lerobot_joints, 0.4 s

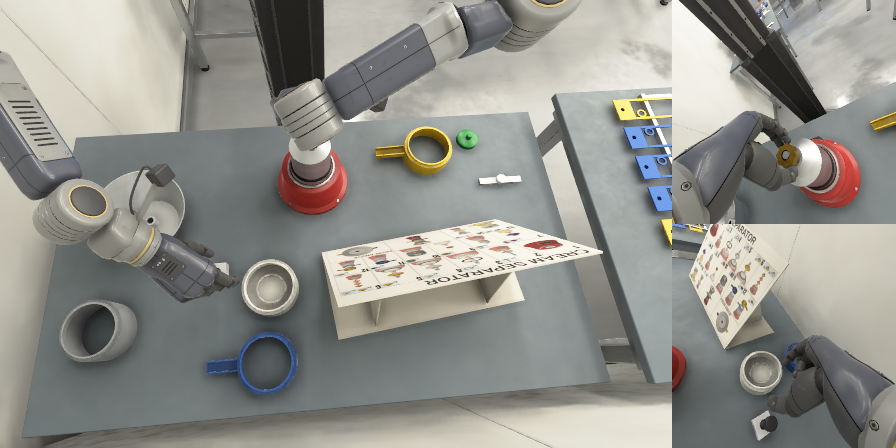R joints 77 69 -112 81 106 -38 -32, 463 -302 172, -13 24 -96, 90 44 -1, 34, tips 15 13 125, 15 81 126, 6 43 74, -10 40 66, -22 39 60. L joints -7 69 -96 71 107 -88 -108, 280 -76 212, 0 0 -100, 100 -8 0, 36, tips 15 -20 124, 24 -70 125, 7 -72 125, -11 -43 56, -22 -42 51. Torso joints 744. Base. Camera 655 -171 791, -30 13 -94, 34 94 2
{"right_j1.pos": 77.3, "right_j2.pos": 68.9, "right_j3.pos": -112.1, "right_j4.pos": 81.3, "right_j5.pos": 106.4, "right_j6.pos": -37.6, "right_j7.pos": -31.9, "right_grip.pos": 36, "right_thumb_x.pos": 15.0, "right_thumb_y.pos": 12.8, "right_thumb_z.pos": 124.6, "right_index_x.pos": 15.2, "right_index_y.pos": 80.6, "right_index_z.pos": 125.8, "right_middle_x.pos": 6.5, "right_middle_y.pos": 43.3, "right_middle_z.pos": 73.7, "right_ring_x.pos": -10.2, "right_ring_y.pos": 40.4, "right_ring_z.pos": 66.0, "right_little_x.pos": -21.6, "right_little_y.pos": 38.8, "right_little_z.pos": 59.7, "left_j1.pos": -7.0, "left_j2.pos": 68.7, "left_j3.pos": -96.1, "left_j4.pos": 70.8, "left_j5.pos": 107.1, "left_j6.pos": -88.3, "left_j7.pos": -108.3, "left_grip.pos": 38, "left_thumb_x.pos": 14.6, "left_thumb_y.pos": -20.2, "left_thumb_z.pos": 124.3, "left_index_x.pos": 23.7, "left_index_y.pos": -70.2, "left_index_z.pos": 125.1, "left_middle_x.pos": 6.8, "left_middle_y.pos": -72.2, "left_middle_z.pos": 125.4, "left_ring_x.pos": -10.5, "left_ring_y.pos": -42.7, "left_ring_z.pos": 56.0, "left_little_x.pos": -22.0, "left_little_y.pos": -42.1, "left_little_z.pos": 51.2, "t1.pos": 744.2, "forward.pos": 0.0, "left.pos": 0.0, "turn_left.pos": 0.0}

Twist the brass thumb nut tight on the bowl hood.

{"right_j1.pos": 77.4, "right_j2.pos": 68.8, "right_j3.pos": -112.0, "right_j4.pos": 81.1, "right_j5.pos": 106.5, "right_j6.pos": -37.7, "right_j7.pos": -32.1, "right_grip.pos": 35, "right_thumb_x.pos": 15.1, "right_thumb_y.pos": 12.4, "right_thumb_z.pos": 124.5, "right_index_x.pos": 15.2, "right_index_y.pos": 80.8, "right_index_z.pos": 125.8, "right_middle_x.pos": 6.5, "right_middle_y.pos": 43.6, "right_middle_z.pos": 73.5, "right_ring_x.pos": -10.2, "right_ring_y.pos": 40.5, "right_ring_z.pos": 66.5, "right_little_x.pos": -21.4, "right_little_y.pos": 38.7, "right_little_z.pos": 59.8, "left_j1.pos": 13.4, "left_j2.pos": 64.1, "left_j3.pos": -99.8, "left_j4.pos": 90.3, "left_j5.pos": 97.0, "left_j6.pos": -61.9, "left_j7.pos": -64.9, "left_grip.pos": 37, "left_thumb_x.pos": 15.6, "left_thumb_y.pos": -21.7, "left_thumb_z.pos": 124.1, "left_index_x.pos": 23.7, "left_index_y.pos": -70.8, "left_index_z.pos": 125.1, "left_middle_x.pos": 6.8, "left_middle_y.pos": -73.5, "left_middle_z.pos": 125.4, "left_ring_x.pos": -10.8, "left_ring_y.pos": -42.9, "left_ring_z.pos": 55.7, "left_little_x.pos": -21.4, "left_little_y.pos": -41.8, "left_little_z.pos": 51.5, "t1.pos": 744.9, "forward.pos": 0.1, "left.pos": -0.1, "turn_left.pos": 0.0}
